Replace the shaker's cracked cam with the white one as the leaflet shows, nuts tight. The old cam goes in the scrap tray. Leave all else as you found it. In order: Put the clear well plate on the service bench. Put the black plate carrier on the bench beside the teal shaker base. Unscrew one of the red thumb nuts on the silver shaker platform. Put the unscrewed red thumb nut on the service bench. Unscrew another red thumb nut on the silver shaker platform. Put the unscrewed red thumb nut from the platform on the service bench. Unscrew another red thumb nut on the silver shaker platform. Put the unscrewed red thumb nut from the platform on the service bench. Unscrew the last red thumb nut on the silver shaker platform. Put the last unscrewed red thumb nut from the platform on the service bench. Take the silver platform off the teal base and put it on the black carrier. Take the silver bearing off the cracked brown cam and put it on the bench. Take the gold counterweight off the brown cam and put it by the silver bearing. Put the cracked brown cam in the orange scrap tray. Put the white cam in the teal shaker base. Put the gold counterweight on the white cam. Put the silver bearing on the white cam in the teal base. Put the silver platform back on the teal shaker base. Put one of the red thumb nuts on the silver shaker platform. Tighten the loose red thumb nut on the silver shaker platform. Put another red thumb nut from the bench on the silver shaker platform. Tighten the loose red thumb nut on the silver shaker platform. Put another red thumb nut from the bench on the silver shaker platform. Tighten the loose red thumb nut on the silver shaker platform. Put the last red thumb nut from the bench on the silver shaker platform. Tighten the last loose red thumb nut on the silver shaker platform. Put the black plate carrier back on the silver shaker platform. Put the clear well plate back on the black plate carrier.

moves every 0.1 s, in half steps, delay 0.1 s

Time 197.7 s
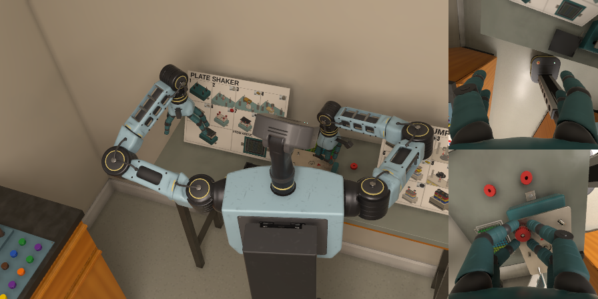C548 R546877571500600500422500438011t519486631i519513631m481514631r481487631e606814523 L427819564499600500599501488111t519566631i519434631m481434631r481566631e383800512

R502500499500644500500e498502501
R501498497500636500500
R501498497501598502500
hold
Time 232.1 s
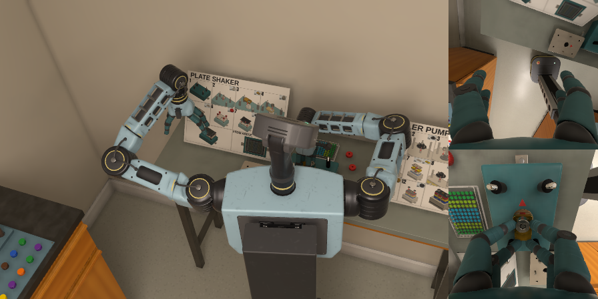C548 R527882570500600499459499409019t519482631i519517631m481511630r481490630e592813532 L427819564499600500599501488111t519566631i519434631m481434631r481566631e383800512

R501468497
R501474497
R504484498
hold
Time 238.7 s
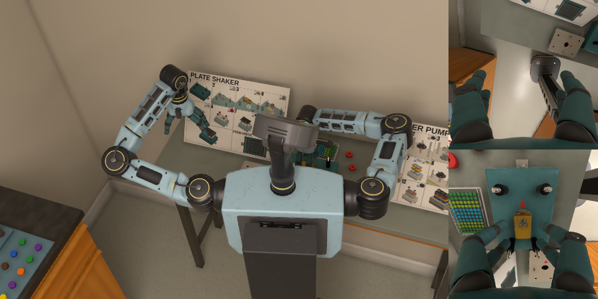C548 R528880569500600499460499408045t519469631i519530631m481530631r481470631e593812531 L427819564499600500599501488111t519566631i519434631m481434631r481566631e383800512

hold
hold
R502508499
R502516499
R502528499
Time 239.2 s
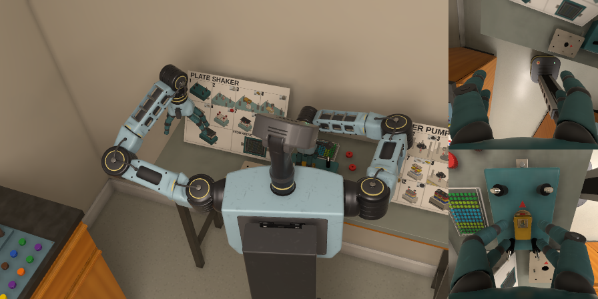C548 R528881569500600500460499408045t519469631i519530631m481530631r481470631e593813531 L427819564499600500599501488111t519566631i519434631m481434631r481566631e383800512

R502532499
R501528497
R501518497
R501508497
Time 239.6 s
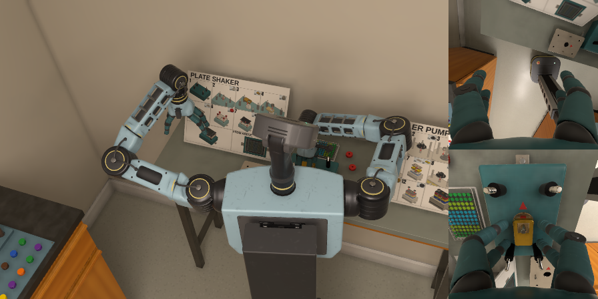C548 R528885569500600499460499408045t519469631i519530631m481530631r481470631e592815531 L427819564499600500599501488111t519566631i519434631m481434631r481566631e383800512

hold
hold
hold
Rt500512500i500488500m500488500r500512500
hold
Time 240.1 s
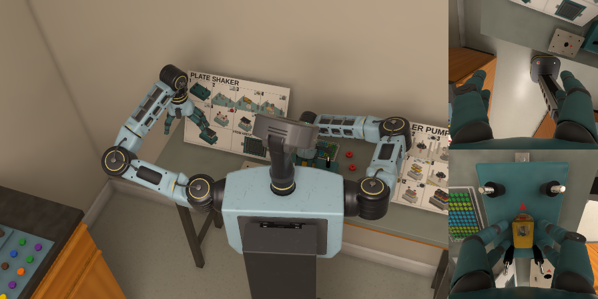C548 R528886569500600500460499408045t519469631i519530631m481530631r481470631e592815531 L427819564499600500599501488111t519566631i519434631m481434631r481566631e383800512

Rt500503499i500498499m500497499r500503499
Rt500504499i500493498m500492498r500507498
Rt500509497i500485495m500485495r500514495
Rt500514496i500479493m500479493r500521493
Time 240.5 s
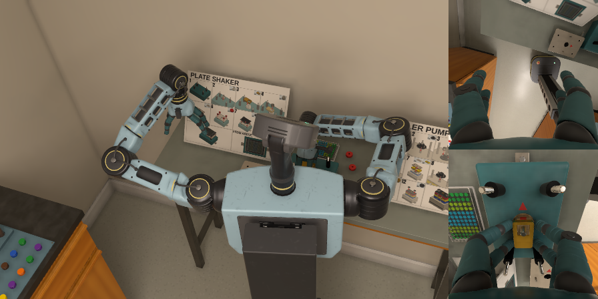C548 R528886569500600500460499408029t519478631i519523631m481522631r481477631e592815531 L427819564499600500599501488111t519566631i519434631m481434631r481566631e383800512

hold
Rt500512496
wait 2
R501492497
R503486496
R504470498
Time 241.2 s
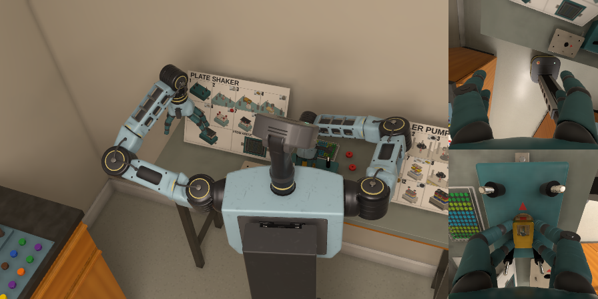C548 R528886569500600500460499408027t519479631i519522631m481521631r481479631e592815531 L427819564499600500599501488111t519566631i519434631m481434631r481566631e383800512

R504458498
R501454497
R501462497
hold
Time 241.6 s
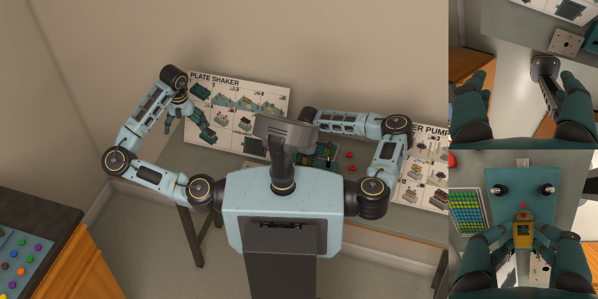C548 R528880569499600500460500408027t519479631i519522631m481521631r481479631e593813531 L427819564499600500599501488111t519566631i519434631m481434631r481566631e383800512

R501488497
R501496497
hold
hold
R505486496
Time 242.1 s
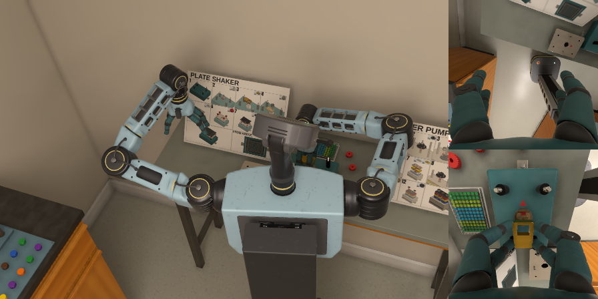C548 R528878569500600500460499408027t519479631i519522631m481521631r481479631e593812531 L427819564499600500599501488111t519566631i519434631m481434631r481566631e383800512

R509474491
R527464478
R550464460501498502500
R578474440502498504500e581482447
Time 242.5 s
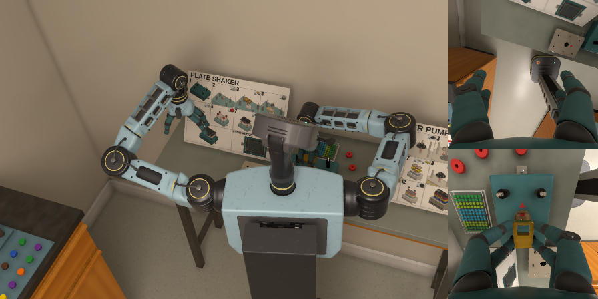C548 R530874568500600500460500408027t519479631i519522631m481521631r481479631e595810530 L427819564499600500599501488111t519566631i519434631m481434631r481566631e383800512

R597488424e598488428
R608500416500500504500e603496410
R611506413e599502397
R608512415500500504500e589504386
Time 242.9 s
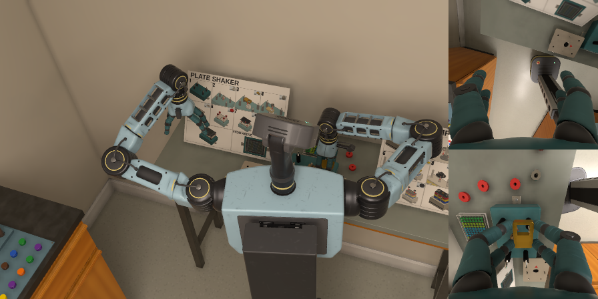C548 R546872556497600501461500408027t519479631i519522631m481521631r481479631e611808519 L427819564499600500599501488111t519566631i519434631m481434631r481566631e383799512

R599520419
R581544434
R559570452498500501500
R533596473
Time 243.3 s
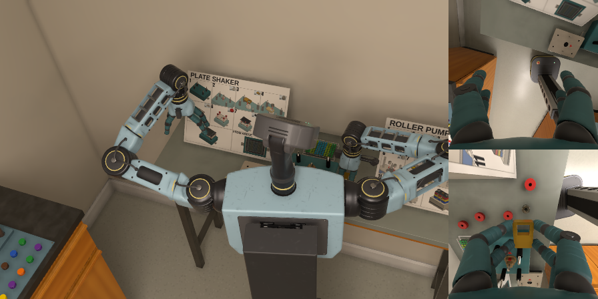C548 R561877543495600502461500408027t519479630i519522631m481521631r481479631e624809500 L427819564499600500599501488111t519566631i519434631m481434631r481566631e383800512

R514604489
R505590496
R501568497
R500540496
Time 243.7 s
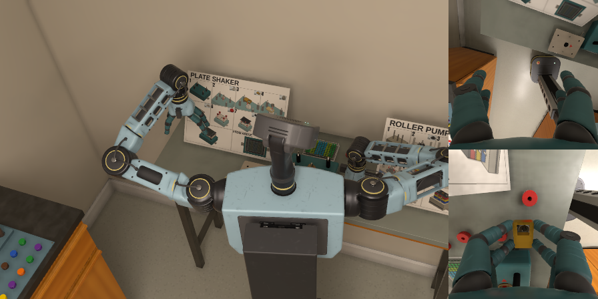C548 R564893541495600501461499408027t519479630i519522631m481521631r481479631e625815497 L427819564499600500599501488111t519566631i519434631m481434631r481566631e383800512

R500522496
hold
hold
hold
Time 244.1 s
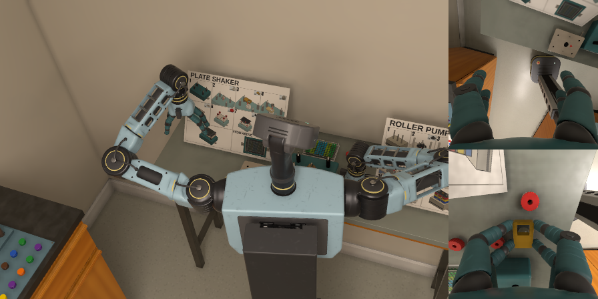C548 R564897541495600501461499408027t519479630i519522631m481521631r481479631e624817498 L427819564499600500599501488111t519566631i519434631m481434631r481566631e383800512

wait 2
R500500500
R498500501
hold
R499500498
hold
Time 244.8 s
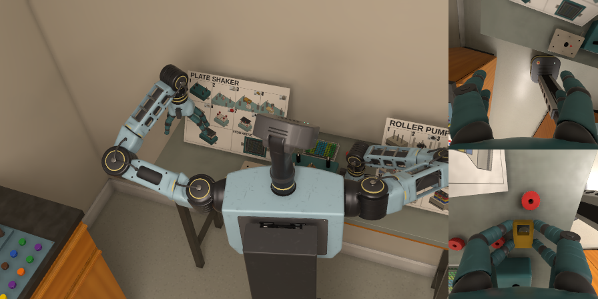C548 R564897541495600501461499408027t519479630i519522631m481521631r481479631e624817498 L427819564499600500599501488111t519566631i519434631m481434631r481566631e383800512

hold
Rt500506498i500490497m500490497r500510497
Rt500501500i500501500m500501500r500501500
Rt500498500i500502500m500502500r500498500
Rt500496500i500504500m500504500r500496500
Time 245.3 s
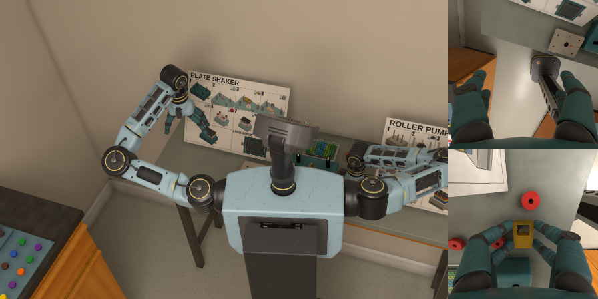C548 R564897541495600501461499408028t519478631i519522631m481522631r481478631e624817498 L427819564499600500599501488111t519566631i519434631m481434631r481566631e383800512

Rt500492500i500507500m500508500r500492500
Rt500492500i500507500r500492500
Rt500495500i500505500m500505500r500495500
Ri500502500
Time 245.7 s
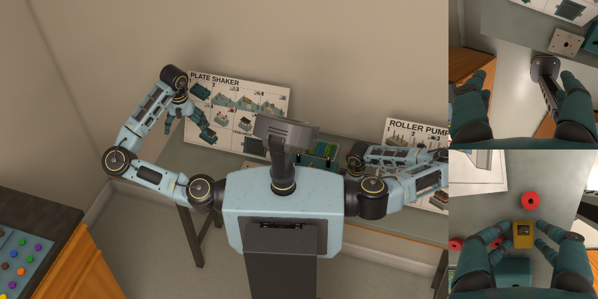C548 R564897541495600501461499408041t519471631i519528631m481529631r481472631e624817498 L427819564499600500599501488111t519566631i519434631m481434631r481566631e383800512

hold
hold
R499484498
R497468499e504484498
R488442508e499478507
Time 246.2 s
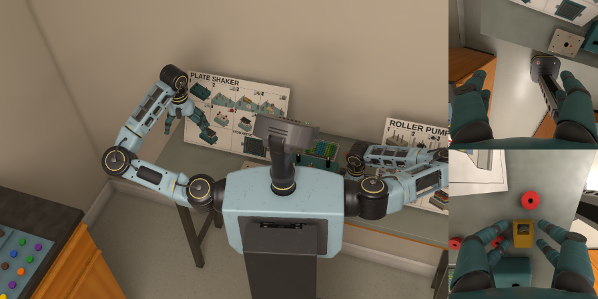C548 R564895541495600501461499408045t519469631i519530631m481530631r481470631e625816498 L427819564499600500599501488111t519566631i519434631m481434631r481566631e383800512

R474428519e490474525
R446424540499500498500e472474558
R422432555
R406438568498500496500
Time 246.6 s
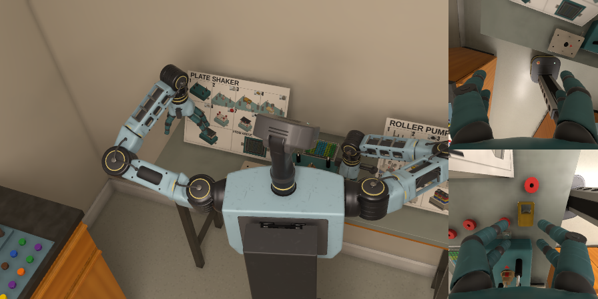C548 R559885546495600501460500408045t519469631i519530631m481531631r481470631e623813501 L427819564498600500599501488111t519566631i519434631m481434631r481566631e383799512

R401440570498502496500
R399440571
R399442571501502497500
R404454569501500497500
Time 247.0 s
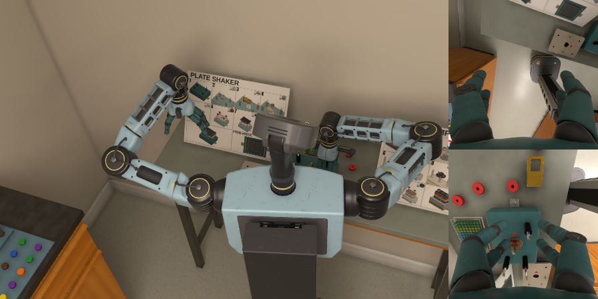C548 R540873560498600500460499409045t519469631i519530631m481531631r481470631e607809522 L427819564498600500599501488111t519566631i519434631m481434631r481566631e383800512

R412470562501500497500
R434502547
R458528532
R480540514
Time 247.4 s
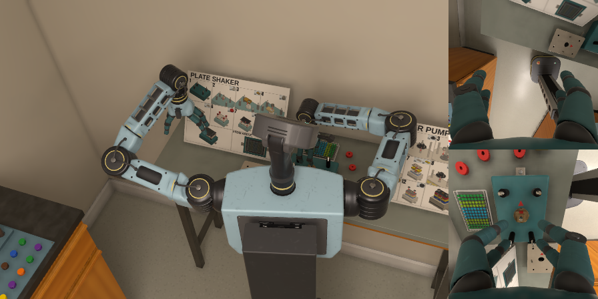C548 R527872569500600499460499409045t519469631i519530631m481531631r481470631e593809531 L427819564499600500599501488111t519566631i519434631m481434631r481566631e383800512

R495536504
R502522499
hold
hold
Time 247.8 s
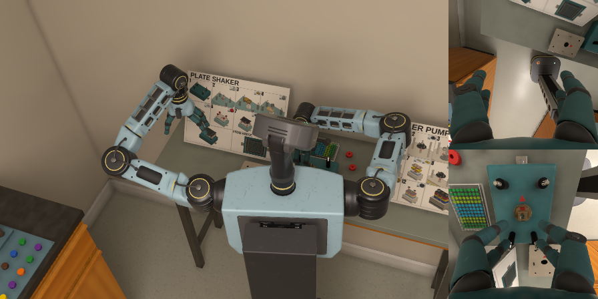C548 R526876570499600500460500409045t519469631i519530631m481531631r481470631e592811532 L427819564499600500599501488111t519566631i519434631m481434631r481566631e383800512

R502502499500500500500
hold
R503500496
hold
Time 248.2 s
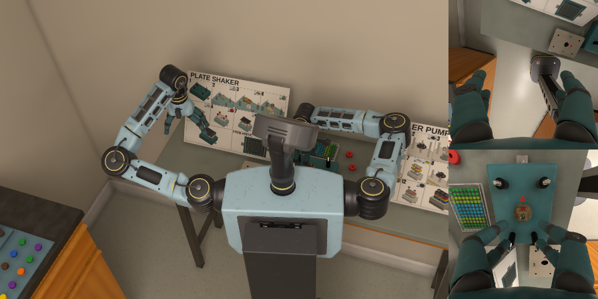C548 R526877570499600500460499409045t519469631i519530631m481531631r481470631e592812532 L427819564499600500599501488111t519566631i519434631m481434631r481566631e383800512

Rt500504500i500495500m500495500r500505500
R504502498500502500500
R504510498t500504500m500495500
R505522497t500504500i500495500m500495500r500505500
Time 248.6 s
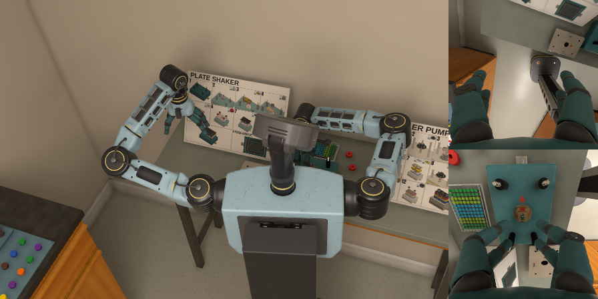C548 R526877570499600500459499409038t519473631i519527631m481527631r481473631e592812532 L427819564499600500599501488111t519566631i519434631m481434631r481566631e383800512

R505532497500502500500t500504500
R504538498i500495499m500495499r500505499
R502538499i500499500m500499500r500501500
R502528499t500504499i500493498m500492498r500507498
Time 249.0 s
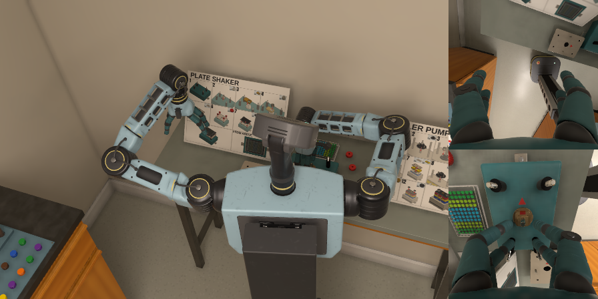C548 R526882570500600499458499409030t519477631i519522631m481522631r481478631e591814532 L427819564499600500599501488111t519566631i519434631m481434631r481566631e383800512

R501518497t500499500i500501500m500500501r500499500
Rt500500501i500501501r500499501
Rt500499501m500503501r500497501
Rm500502500
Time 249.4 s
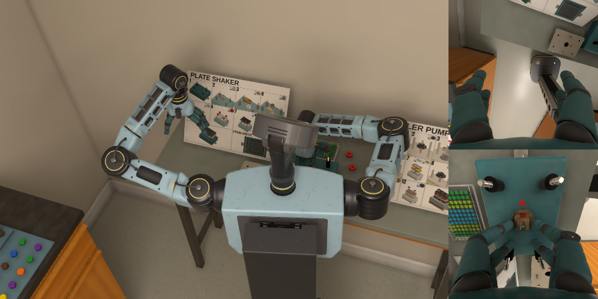C548 R526886570500600499458499409029t519477631i519522631m481521631r481478631e591816532 L427819564499600500599501488111t519566631i519434631m481434631r481566631e383800512

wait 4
R503498496
hold
hold
hold
R504500498t500506500i500493500m500494500r500506500
Rt500503500i500497500m500498500r500502500
Rt500505499i500492498m500492498r500508498
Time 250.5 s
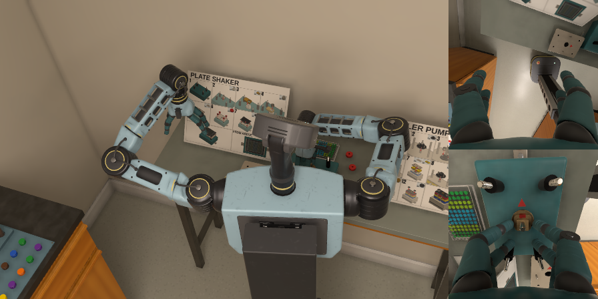C548 R526886570500600499458499409027t519479631i519521631m481521631r481478631e591816532 L427819564499600500599501488111t519566631i519434631m481434631r481566631e383800512

Rt500505500i500494500m500495500r500505500
hold
R501498497t500502501i500499501m500497501r500503501
Rt500499500i500501500m500496501r500504501
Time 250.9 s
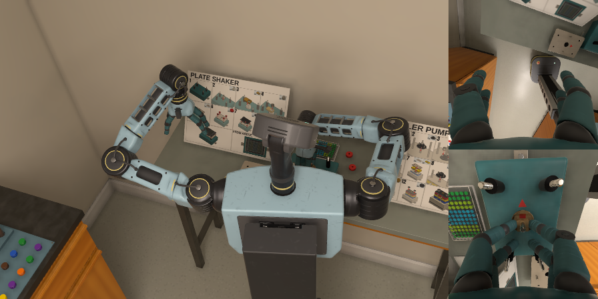C548 R527885570500600499458499409016t519484632i519515632m481515631r481485631e591816532 L427819564499600500599501488111t519566631i519434631m481434631r481566631e383800512

Rt500504499i500494498m500497499r500503499
Rt500508497i500488495m500491496r500508496
Rt500512495i500482492m500487493r500513493
Rt500512495m500488494
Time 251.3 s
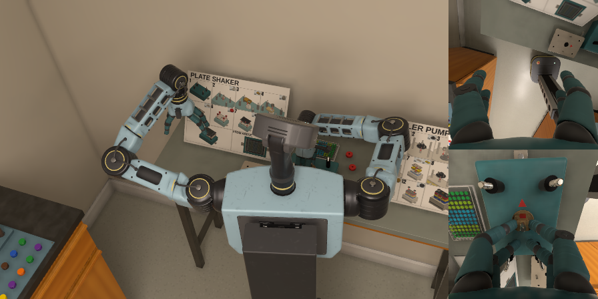C548 R526885570500600499458499409014t519484631i519515631m481511630r481489630e591816532 L427819564499600500599501488111t519566631i519434631m481434631r481566631e383800512

Ri500482493
Rr500507497
R501496497
R501492497
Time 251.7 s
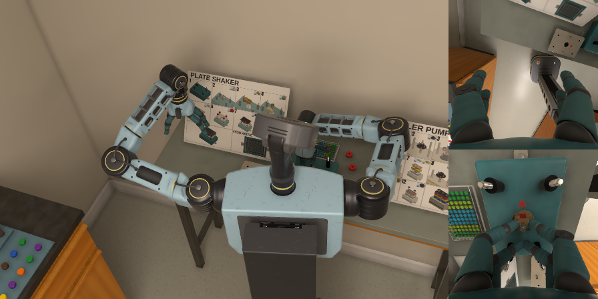C548 R526886570500600499458499409013t519486631i519514631m481506628r481494627e591816532 L427819564499600500599501488111t519566631i519434631m481434631r481566631e383800512

R503484496
R503470496
R503464496
R502466499e499476503
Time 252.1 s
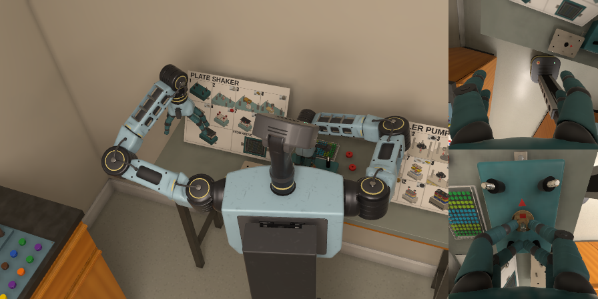C548 R527882570500600500458499409013t519486631i519514631m481506628r481494628e592814531 L427819564499600500599501488111t519566631i519434631m481434631r481566631e383800512

R502476499e499482503
Le501500502
hold
hold
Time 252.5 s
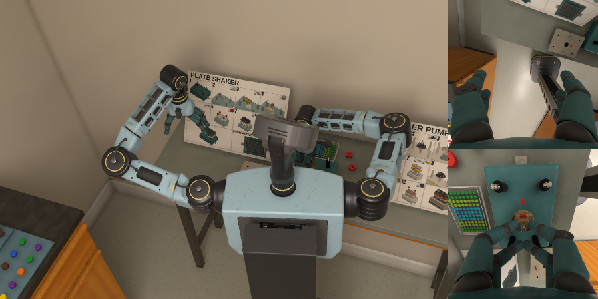C548 R526879570500600500458499409013t519486631i519514631m481506628r481494628e592811532 L427819564499600500599501488111t519566631i519434631m481434631r481566631e383800512

R503500496
hold
R503496496
R507486497
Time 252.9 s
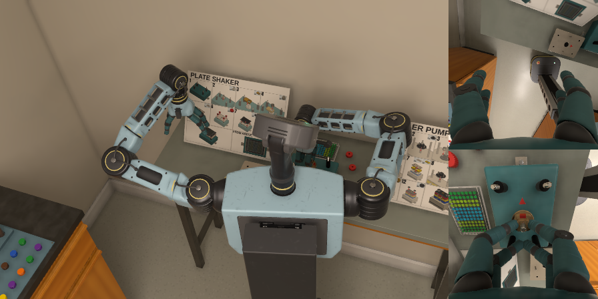C548 R527879570500600499458499409013t519486631i519514631m481506628r481494628e592811532 L427819564499600500599501488111t519566631i519434631m481434631r481566631e383800512

R518472496
R542454491
R568440485
R594432479
